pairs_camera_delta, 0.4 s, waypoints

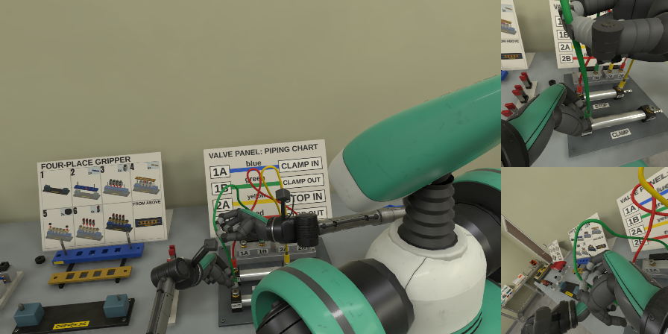R -86 159 937, -91 38 -13, -29 -42 86, 0, tips 18 37 107, 21 51 108, 7 45 62, -10 43 56, -22 42 51. L -45 293 1007, 68 61 40, 15 42 -89, 3, tips 16 -34 124, 16 -58 126, 7 -46 63, -10 -42 56, -22 -42 51. Base. Camera 1673, -6 -89 -45

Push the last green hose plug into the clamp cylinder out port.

R: position x=+0 y=+1 z=-1 rotation rx=+0.0 ry=+0.0 rz=+0.0 grip=+1 thumb thumb_x=+0 thumb_y=+10 thumb_z=-6 index index_x=+0 index_y=-9 index_z=-6 middle middle_x=+0 middle_y=+0 middle_z=+0 ring ring_x=+0 ring_y=+0 ring_z=+0 little little_x=+0 little_y=+0 little_z=+0 | L: position x=-1 y=+0 z=-2 rotation rx=+2.2 ry=-0.1 rz=-0.1 grip=-3 thumb thumb_x=+2 thumb_y=-17 thumb_z=-6 index index_x=+3 index_y=+16 index_z=-7 middle middle_x=+0 middle_y=+0 middle_z=+0 ring ring_x=+0 ring_y=+0 ring_z=+0 little little_x=+0 little_y=+0 little_z=+0 | base forward=+0 left=+0 turn_left=+0.0
